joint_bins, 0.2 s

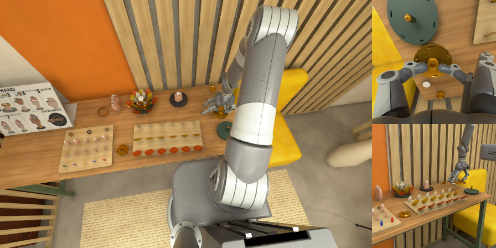R joints 18 53 4 108 -14 22 -90, 547 -130 94, 1 0 -100, 23 97 0, 23, tips 0 -27 159, 30 110 169, 0 20 161, -30 103 172. Torso joints 884. Base. Head -6 62. Camera 4 150 989, 47 -5 -88, -11 -99 0

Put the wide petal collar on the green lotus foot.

137 112 123 160 140 109 145 14 128 129 127 128 127 129 128 126 127 128 127 129 128 128 128 128 128 128
